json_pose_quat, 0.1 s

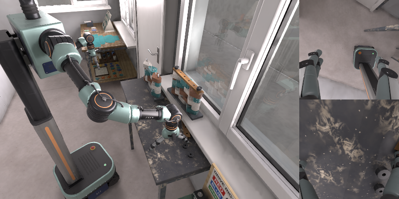R 346 -656 -1, 0 0 -100, 91 -41 0, 126, tips 0 -102 126, 12 103 129, -12 101 129. L 424 325 69, 0 0 -100, 0 -100 0, 126, tips 0 75 145, 12 -74 147, -12 -74 147. Base. Camera -112 -1030 782, 51 59 -62, 76 -65 0
{"right": {"position": [0.346, -0.656, -0.001], "rotation": [0.001, 0.840, 0.543, 0.002], "gripper": 0.126, "thumb": [0.000, -0.102, 0.126], "index": [0.012, 0.103, 0.129], "middle": [-0.012, 0.101, 0.129]}, "left": {"position": [0.424, 0.325, 0.069], "rotation": [0.000, -1.000, 0.000, 0.000], "gripper": 0.126, "thumb": [0.000, 0.075, 0.145], "index": [0.012, -0.074, 0.147], "middle": [-0.012, -0.074, 0.147]}, "base": [0.000, 0.000, 0.000]}

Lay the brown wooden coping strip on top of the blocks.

{"right": {"position": [0.346, -0.650, -0.001], "rotation": [0.001, 0.842, 0.539, 0.002], "index": [0.012, 0.102, 0.128], "middle": [-0.012, 0.103, 0.128]}, "left": {"rotation": [-0.001, -1.000, 0.000, 0.000]}}
